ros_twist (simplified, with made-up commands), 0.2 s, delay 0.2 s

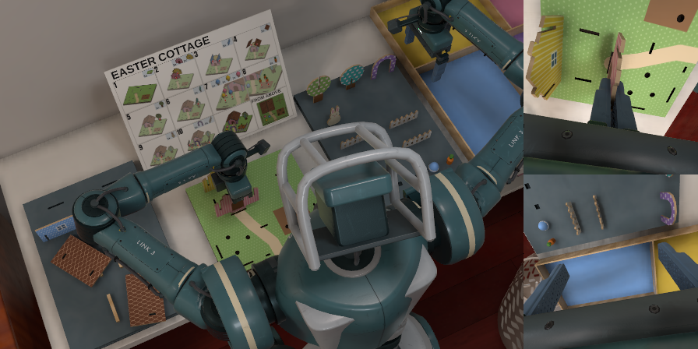R 450 -420 246, 0 0 -100, 100 0 0, 110. L 376 91 110, 0 0 -100, -100 0 0, 3. Base. Camera -360 291 1614, 45 -16 -88, -41 -91 -4

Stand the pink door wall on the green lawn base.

right_twist: {linear: {x: 0.000, y: 0.000, z: 0.000}, angular: {x: 0.00, y: 0.00, z: 0.00}}
right_gripper: {position: 0.110}
left_twist: {linear: {x: 0.002, y: -0.001, z: -0.009}, angular: {x: 0.00, y: 0.00, z: 0.00}}
left_gripper: {position: 0.000}
cmd_vel: {linear: {x: 0.000, y: 0.000}, angular: {z: 0.00}}
